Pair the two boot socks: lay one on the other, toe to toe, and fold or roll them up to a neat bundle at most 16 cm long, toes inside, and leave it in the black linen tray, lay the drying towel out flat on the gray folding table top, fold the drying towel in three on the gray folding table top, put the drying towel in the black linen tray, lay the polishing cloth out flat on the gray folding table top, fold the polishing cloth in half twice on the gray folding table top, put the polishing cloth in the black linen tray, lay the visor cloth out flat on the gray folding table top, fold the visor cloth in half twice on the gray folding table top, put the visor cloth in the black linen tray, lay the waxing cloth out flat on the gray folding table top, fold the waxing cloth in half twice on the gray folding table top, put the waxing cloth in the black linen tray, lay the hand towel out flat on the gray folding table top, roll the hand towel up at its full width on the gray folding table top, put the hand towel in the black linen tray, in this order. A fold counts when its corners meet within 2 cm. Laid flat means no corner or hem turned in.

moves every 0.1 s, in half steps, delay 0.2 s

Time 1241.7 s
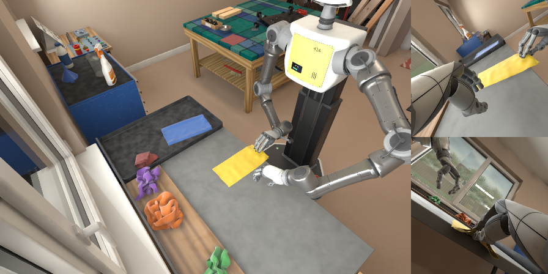C547 R557764468430553452457415468000t517540636i525554636m507555637r489551632e579738584 L552741405477596516576528441035t514475634i524424635m506423635r489423632e656665382

Rt503524491
Rt503524491
Rt503524491
Rt503525491
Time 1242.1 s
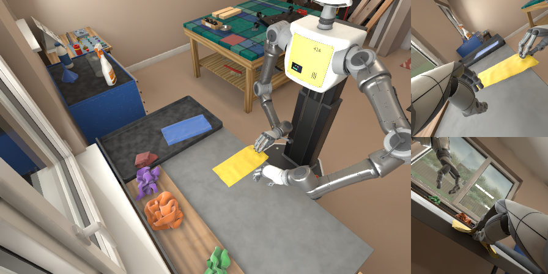C547 R557764468430553452457415468000t517540636i525554636m507555637r489551632e579738584 L552741405477596516576528441035t514475634i524424635m506423635r489423632e656665382

Rt503525491
R500498503t503525492
Rt503525491
Rt503525491
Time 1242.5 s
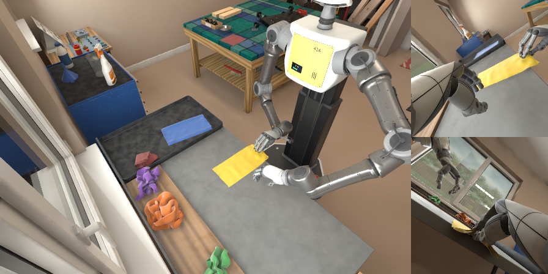C547 R557764468430553452457415468000t517540636i525554636m507555637r489551632e580738584 L552741405477596516576528441035t514475634i524424635m506423635r489423632e656665382

Rt503524491
Rt503524491
R500498500t503524491
Rt503524491
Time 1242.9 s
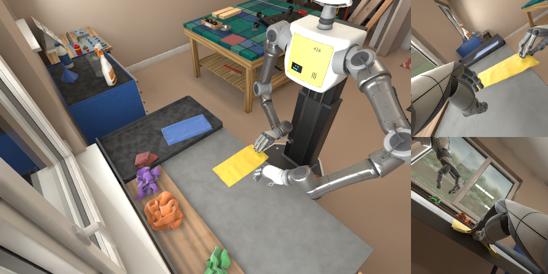C547 R557764468430553452457415468000t517540636i525554636m507555637r489551632e579738584 L552741405477596516576528441035t514475634i524424635m506423635r489423632e656665382

Rt503524491
R500498503t503524491
Rt503524491
R500498503t503524491
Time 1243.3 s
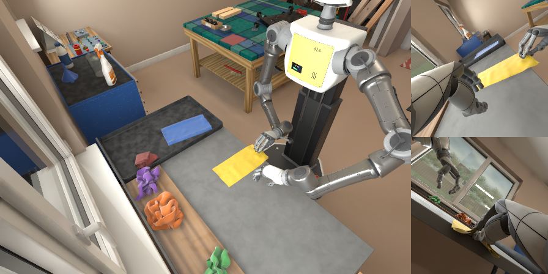C547 R557764468430553452457415468000t517540636i525554636m507555637r489551632e579738584 L552741405477596516576528441035t514475634i524424635m506423635r489423632e656665382

Rt503524491
Rt503524491
Rt503524491
Rt503524491
Rt503524491
Rt503524492
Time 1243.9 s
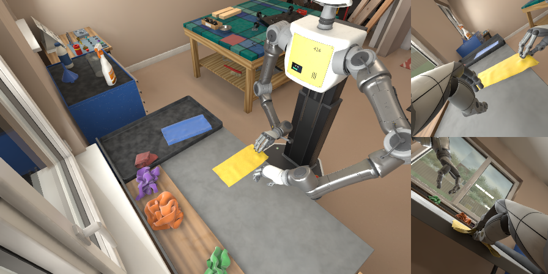C547 R557764468430553452457415468000t517540636i525554636m507555637r489551632e579738584 L552741405477596516576528441035t514475634i524424635m506423635r489423632e656665382

Rt503524492
Rt503524491
R500498503t503524491
R500494503t503524491
R502490501501500498500t503524491
R502486501t503524491
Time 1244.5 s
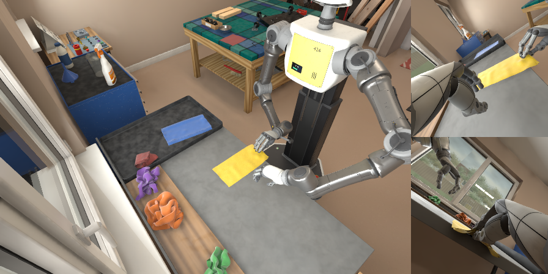C547 R557764468430553452457415468000t517540636i525554636m507555637r489551632e580738584 L552741405477596516576528441035t514475634i524424635m506423635r489423632e656665382

R503486502501500498500t503524491
R502484501t503524491
R502486501500500497500t503524491
R502486501t503524491
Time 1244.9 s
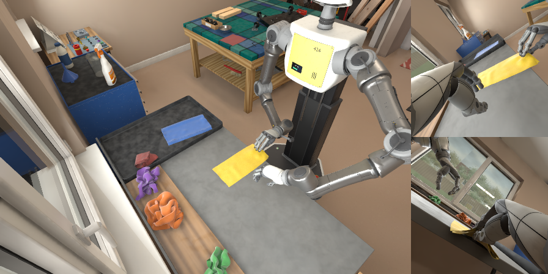C547 R557761468431555453456416467000t517540636i525554636m507555637r489551632e580738585 L552741405477596516576528441035t514475634i524424635m506423635r489423632e656665382

R502488501501500498500t503524492
R500490503501500498500t503524492
R502492504t503525491
R500498503t503525491
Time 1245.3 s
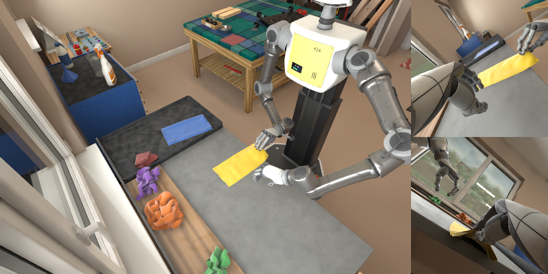C547 R558759468432556453455417467000t517539636i525554636m507555637r489551632e581738585 L552741405477596516576528441035t514475634i524424635m506423635r489423632e656665382

Rt503524491
Rt503524491
R499498502t503524491
Rt503525491
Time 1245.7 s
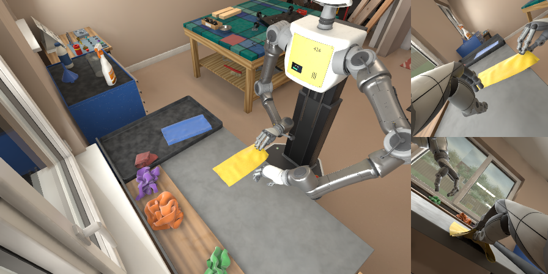C547 R558759468432556453455417467000t516539636i525554636m507555637r489551632e581738585 L552741405477596516576528441035t514475634i524424635m506423635r489423632e656665382

Rt503525491
R499498502t503526491
Rt503526491
Rt503526491
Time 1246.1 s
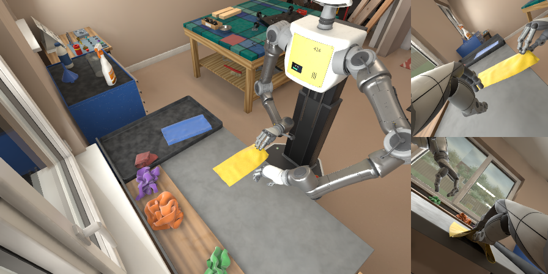C547 R558759468432556453455417467000t516539636i525553635m507554636r489551632e581738586 L552741405477596516576528441035t514475634i524424635m506423635r489423632e656665382

Rt503526491
Rt503526491
Rt503526491
Rt503526491
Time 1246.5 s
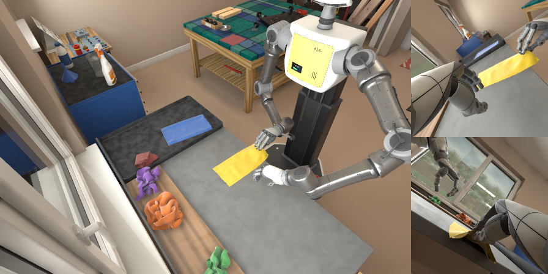C547 R558759468432556453455417467000t516539636i525553635m507554637r489551632e581738585 L552741405477596516576528441035t514475634i524424635m506423635r489423632e656665382

Rt503525491
Rt503525491
Rt503525491
Rt503525491
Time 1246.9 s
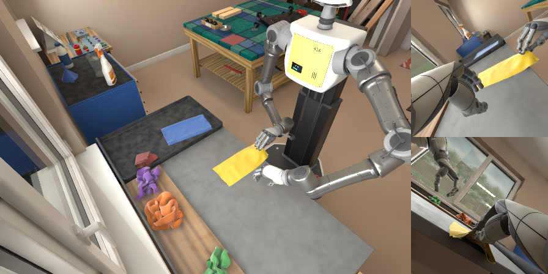C547 R558759468432556453455417467000t516539636i525553635m507555637r489551632e581738585 L552741405477596516576528441035t514475634i524424635m506423635r489423632e656665382

Rt503526491
Rt503525491
Rt503526491
Rt503526491
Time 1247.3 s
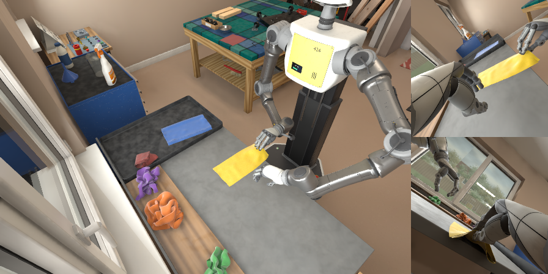C547 R558759468432556453455417467000t516539636i525553635m507554636r489551632e581738585 L552741405477596516576528441035t514475634i524424635m506423635r489423632e656665382

Rt503526491
Rt503526491
Rt503525491
R499500502t503526491
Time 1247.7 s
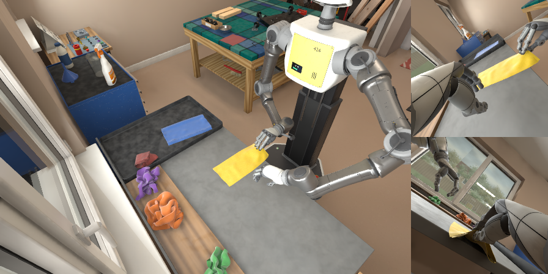C547 R558759468432556453455417467000t516539636i525553635m507554637r489551632e581738585 L552741405477596516576528441035t514475634i524424635m506423635r489423632e656665382

R499494502t503526491
Rt503526491
Rt503526491
R502498501t503526491
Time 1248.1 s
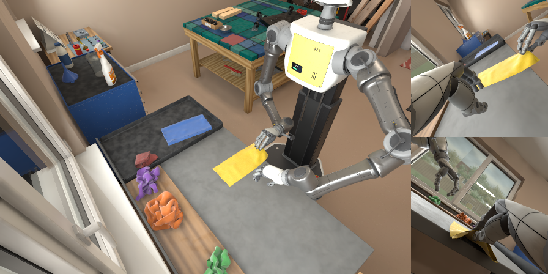C547 R558759468432556453455417467000t516539636i525553635m507554637r489551632e581738586 L552741405477596516576528441035t514475634i524424635m506423635r489423632e656665382

Rt503526491
R500498503t503525491
Rt503525491
R499500502t503525491
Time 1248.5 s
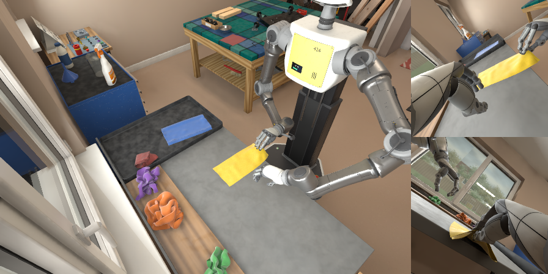C547 R558759468432556453455417467000t516539636i525553636m507555637r489551632e581738586 L552741405477596516576528441035t514475634i524424635m506423635r489423632e656665382

Rt503525491
Rt503525491
Rt503525491
R500498503t503525491
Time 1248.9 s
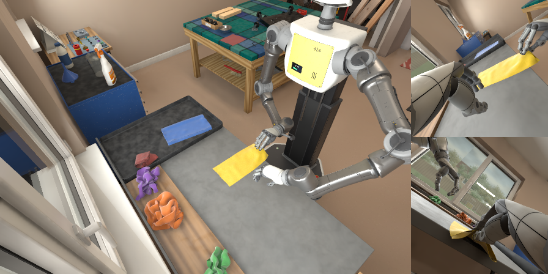C547 R558759468432556453455417467000t516539636i525553635m507554636r489551632e581738586 L552741405477596516576528441035t514475634i524424635m506423635r489423632e656665382

R500498503t503526491
Rt503525491
Rt503525491
Rt503525491
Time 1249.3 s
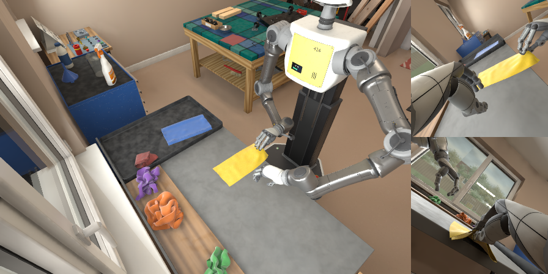C547 R558759468432556453455417467000t516539636i525554636m507554636r489551632e581738586 L552741405477596516576528441035t514475634i524424635m506423635r489423632e656665382

Rt503525491
Rt503525491
Rt503524492
Rt503523492i498490496m499492496
Rt503522493m499493497
Rt503521493i498491496
Rt503520494
Rt502520494i497491497
Rt502519494
Rt502519494
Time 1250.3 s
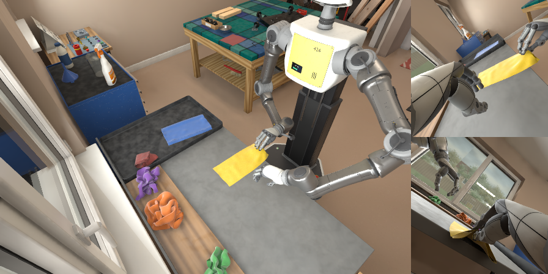C547 R558759468432556453455417467000t517540636i526555636m506555637r489551632e581738586 L552741405477596516576528441035t514475634i524424635m506423635r489423632e656665382

Rt502519494
Rt502519494
Rt502519494
Rt502519494
Rt502519494
Rt502519494
R499494502501500498500t502519494
R496488499503500495500t502519494
R492480497506500492500t502519494
R492472494508500489500t502519494
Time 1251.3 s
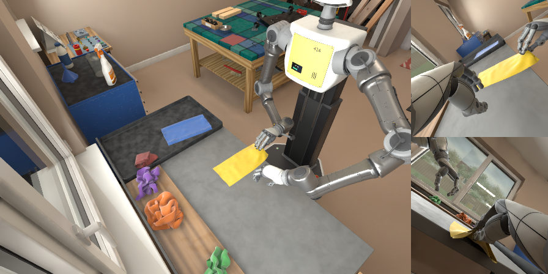C547 R558759468432557453454418466000t517540636i525555636m506554637r489551632e581738586 L552741405477596516576528441035t514475634i524424635m506423635r489423632e656665382

R492470494509500487500t502519494
R492470494508500489500t502519494
R487472494508502489500t502519494
R485476494509502487500t502519494
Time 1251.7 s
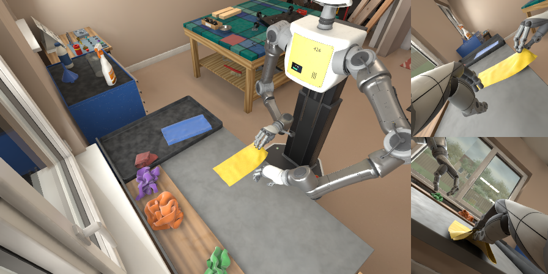C547 R556755467437565457448424461000t517540636i525555636m506554637r489551632e583738586 L552741405477596516576528441035t514475634i524424635m506423635r489423632e656665382

R486476492509500487500t502519494
R486476492509500487500t502519494
R484478491510500485500t502518494
R482478490510500485500t502518494
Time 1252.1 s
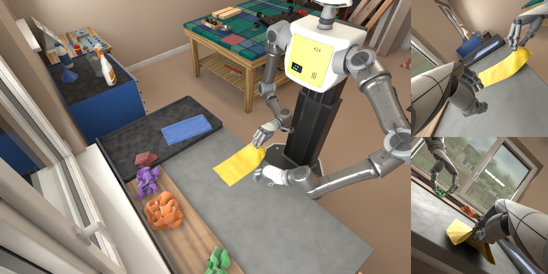C547 R554750465444573462441432457000t517540636i525555636m506554637r489551632e587738584 L552741405477596516576528441035t514475634i524424635m506423635r489423632e656665382

R481478489510500485500t502518494
R479478488510500485500t502518494
R479480488510500485500t502519494e490500459
R479482488509500487500t502519494e477500459
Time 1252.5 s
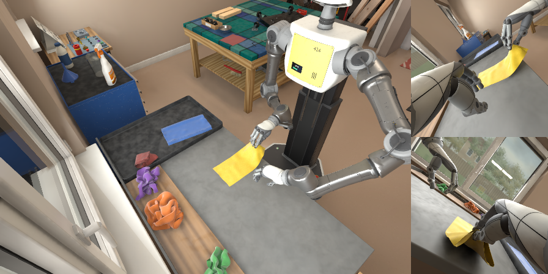C547 R550746463452582468434442452000t517540636i525555636m506554637r489551632e589739578 L552741405477596516576528441035t514475634i524424635m506423635r489423632e656665382

R482486490508502489500t502518494e471498465
R489490492506500492500t502518494e472498470
R493494495503500495500t502518494
Rt502518494
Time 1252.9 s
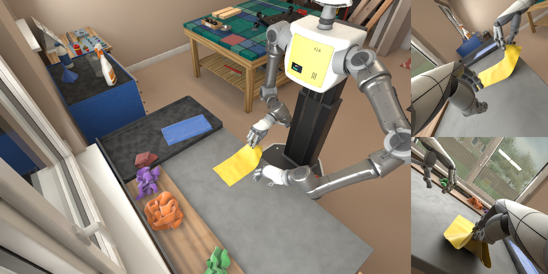C547 R546743460460588474429453448000t517540636i525555636m506554637r489551632e586739571 L552741405477596516576528441035t514475634i524424635m506423635r489423632e656665382

Rt502518494
Rt502518494
Rt502518494
R497496500501500498500t502518494e489498495
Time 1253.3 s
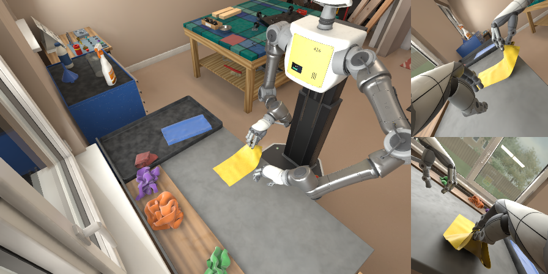C547 R546743459462589476428455447000t517540636i525555636m506554637r489551632e584739569 L552741405477596516576528441035t514475634i524424635m506423635r489423632e657665382

R492494497503500495500t502519494e477496484
R484490491507500490500t502519494e464494472
R478488487510500485500t502518494e447490460
R473486483513500482500t502518494e436486452
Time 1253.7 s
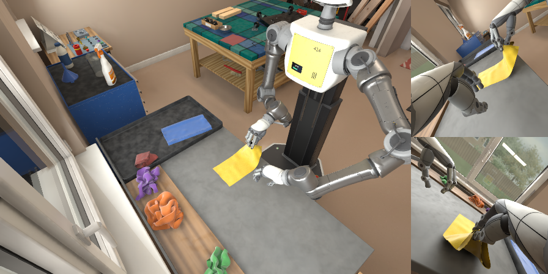C547 R545742458465591477427458446000t517540636i525555636m506554637r489551632e582738567 L552741405477596516576528441035t514475634i524424635m506423635r489423632e656664382

R471488482513500482500t502518494e432482450
R471490482513500482500t502518494e434478451
R471490482513500482500t502518494e434474451
R471492479514500480500t502518494e435470454
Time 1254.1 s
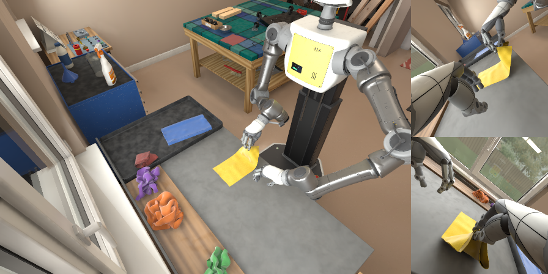C547 R540740455476596485423472443000t517540636i525555636m506554637r489551632e570736559 L552741405477596516576528441035t514475634i524424635m506423635r489423632e656665382

R471494479514500480500t502518494e435468457
R469496481513500482500t502518494e436466460
R467498481513500482500t502518494e438464464
R468500480513500482500t502518494e439460465
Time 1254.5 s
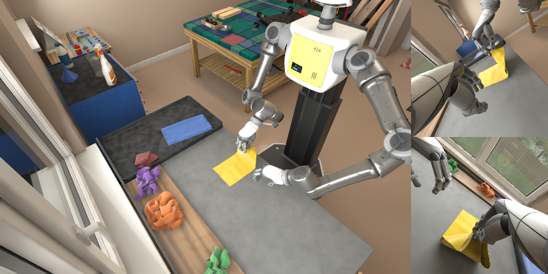C547 R534740450490599496420489441000t517540636i525555636m506555637r489551632e556730549 L552741405477596516576528441035t514475634i524424635m506423635r489423632e657664382

R468502480513500482500t502518494e443458467
R468506480513500482500t502518494e444458468
R468508480511500481500t502518494e446456469
R468510480511500481500t502518494e449454472
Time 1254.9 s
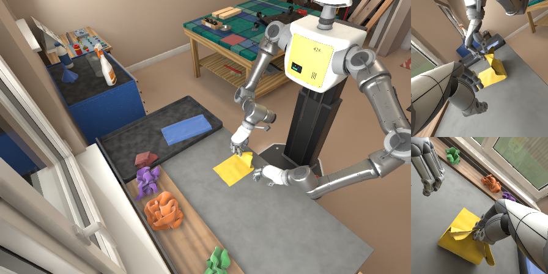C547 R528741446503600506419506441000t517540636i525555636m506555637r489551632e544722542 L552741405477596516576528441035t514475634i524424635m506423635r489423632e657664382

R469512481513500482500t502518494e454452472
R471514482513500482500t502518494e456452472
R470514484510500482500t502518494e460452474
R470516484509500484500t502518494e462452474
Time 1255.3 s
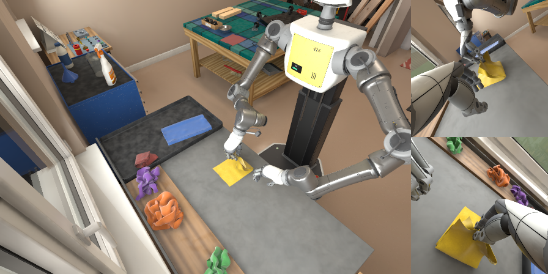C547 R522743441517597516421523442000t517540636i525555636m506555637r489551632e533713536 L552741405477596516576528441035t514475634i524424635m506423635r489423632e657664382

R500498503500500500500t502518494
R499498502t502518494
Rt502518494
Rt502518494
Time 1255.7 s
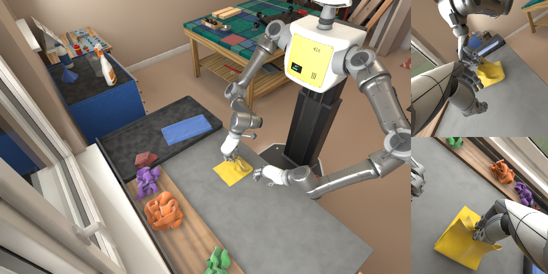C547 R520744440521596519422528444000t517540636i525555636m506555637r489551632e529708533 L552741405477596516576528441035t514475634i524424635m506423635r489423632e657664382

Rt502518494
Rt502518494
Rt502518494
Rt502518494
Rt502518494
Rt502518494
Rt502518494
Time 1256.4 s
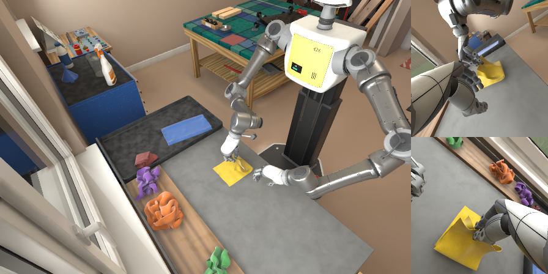C547 R520745440521596519422528443000t517540636i525555636m506555637r489551632e530708533 L552741405477596516576528441035t514475634i524424635m506423635r489423632e657664382

Rt502518494
Rt502518494
Rt502518494
Rt502518494
Rt502518494
Rt502518494
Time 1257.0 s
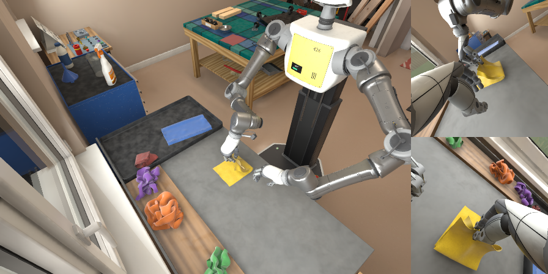C547 R520745440521596519422528443000t517540636i525555636m506555637r489551632e530708533 L552741405477596516576528441035t514475634i524424635m506423635r489423632e657664382

Rt502518494
Rt502518494
Rt502518494
Rt502518494
Rt502518494
Rt502517495i498491497
R486508492502500494500t502516496m500494497e482476487
R466520476508500486500t502515496i499492497e471454468
R450534467511500481500t502514496
R446546465511500481500t502514496i499493498
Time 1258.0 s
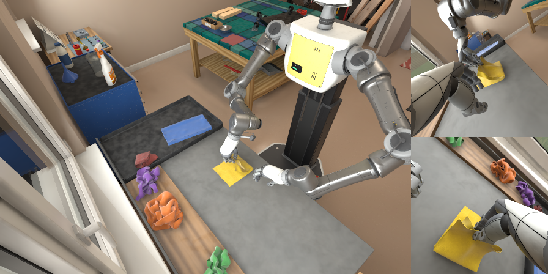C547 R518746439523595521423531444000t517540636i525555636m506555637r489551632e528707533 L552741405477596516576528441035t514475634i524424635m506423635r489423632e657664382

R456548472510500485500t502514496
R468544480508500489500t502514496
R478536489506500492500t502513496
R488528496502500494500t502513496
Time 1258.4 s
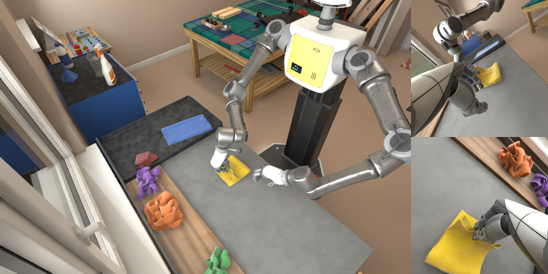C547 R509756432536588530429546448000t517540636i526555636m507555637r489551632e527697520 L552741405477596516576528441035t514475634i524424635m506423635r489423632e657664382

R497516500t502513496
hold
Rt502513497
R500498503
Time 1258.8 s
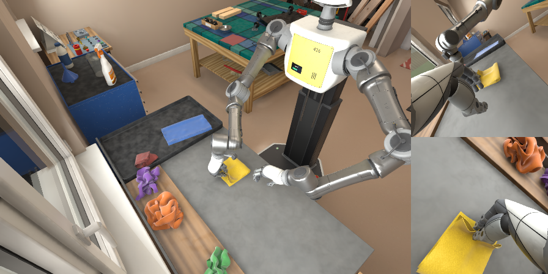C547 R507761430539586532431551448000t517540636i526555636m507555637r489551632e530693513 L552741405477596516576528441035t514475634i524424635m506423635r489423632e657664382

hold
Rt502513496
Rt502513496
Rt502513496
R502496504t501511497i498496499m500496498r500502500
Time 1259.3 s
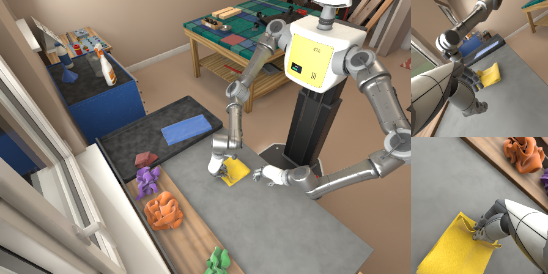C547 R507761430539587532431550448000t517540636i526555636m507555637r489551632e530693514 L552741405477596516576528441035t514475634i524424635m506423635r489423632e657664382

R500494503t500502498i499504500m500504498r500508500
R499492502t499493498i499513500m500513498r500518500
R496490499t498490498i500515500m499513499r500515500
R492488497499500502500t498489499i500516500m500513500r500508499
R487488494497500505500t499494500i500508499r500506500
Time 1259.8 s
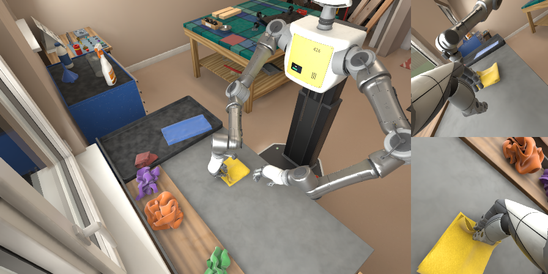C547 R506760430539587531431550448002t517540635i525558637m507559635r489559632e530693514 L552741405477596516576528441035t514475634i524424635m506423635r489423632e657664382

R484488491493500510500r500505500
R484484489491500513500m500501500
R484476489489500516500
R486466492486500520500
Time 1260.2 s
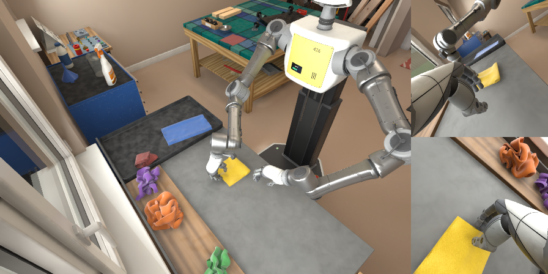C547 R504758428536589529429546447026t515529634i525572636m507572635r489571631e530692513 L552741405477596516576528441035t514475634i524424635m506423635r489423632e657664382

R487452508484500523500e473514545
R485438528482500526500
R485432553480500525500
R487432571480500525500
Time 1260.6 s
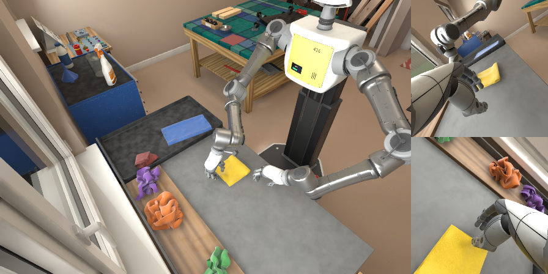C547 R500752426523595520424530443026t515529634i525572635m507572635r489572631e526694519 L552741405477596517576528441035t514475634i524424635m506423635r489423632e657664382

R495442584482500526500
R503454593484500523500
R513466597486500520500
R516474602489500516500e494524606
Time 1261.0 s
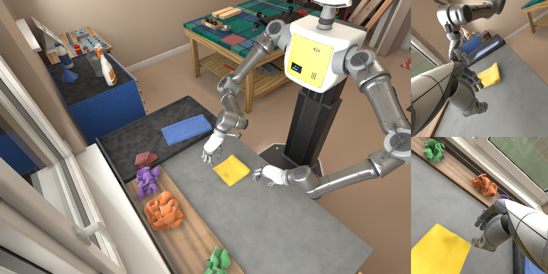C547 R496739438503600505420506441026t515529634i525572635m507572635r489572631e519701540 L552741406477596516576528441035t514475634i524424635m506423635r489423632e657664382

R517480598491500513500
R515484584493500510500
R510488559
R504494529
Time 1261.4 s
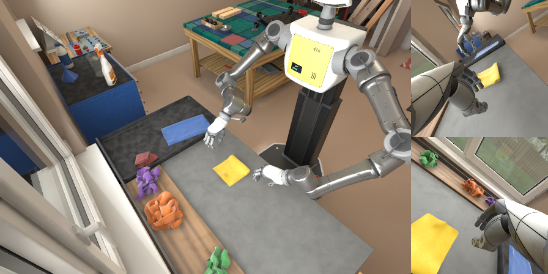C547 R498733458490599495420489441026t515529634i525572635m507572635r489572631e518707563 L552741405477596516576528441035t514475634i524424635m506423635r489423632e657664382

R501498508502500501500
hold
hold
hold
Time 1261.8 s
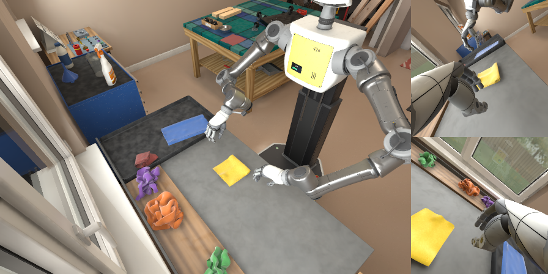C547 R499731465487599493421486441026t515529634i525572635m507572635r489572631e518708570 L552741405477596516576528441035t514475634i524424635m506423635r489423632e657665382

hold
hold
R499498504
hold
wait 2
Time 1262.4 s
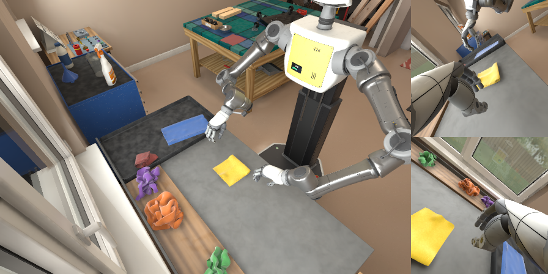C547 R499731465487599494421486441026t515529634i525572635m507572635r489572631e518708570 L552741405477596516576528441035t514475634i524424635m506423635r489423632e657664382

R511504498t500497500i500503500m500503500r500503500
R522512493501500498500t499496500i500504500m500504500r500504500
R534522487
R543526481501500498500
R544530479502500497500e518514474
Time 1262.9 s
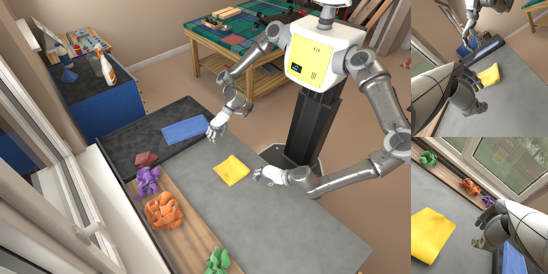C547 R501732464488599494420486441030t515527634i525574635m507574635r489575631e519709569 L552741405477596516576528441035t514475634i524424635m506423635r489423632e657664382

R544532479
R541532480501500498500
R542532478501500498500
R541532477501500496500
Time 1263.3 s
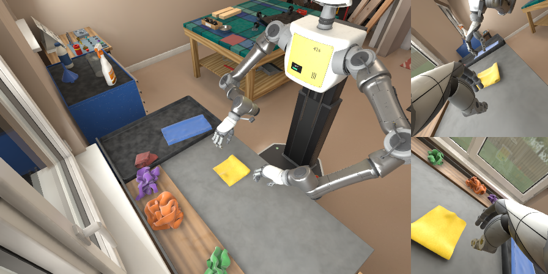C547 R510739460489599496420489441034t514526634i525576635m507576635r489576631e524713564 L552741405477596516576528441035t514475634i524424635m506423635r489423632e657664382

R539532479
R542534478501500498500e520512475
R545536478501500498500
R545536478
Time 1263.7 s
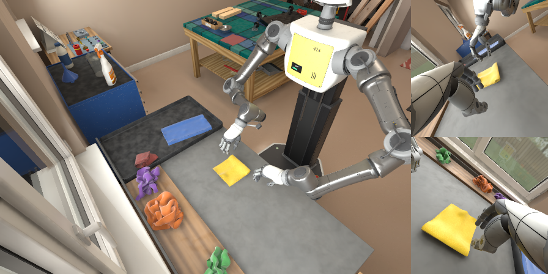C547 R518746455491600497420491441034t514526634i525576635m507576635r489576631e529717559 L552741405477596516576528441035t514475634i524424635m506423635r489423632e657664382

R542536478
R530540485501500498500
R515542493
R506538499
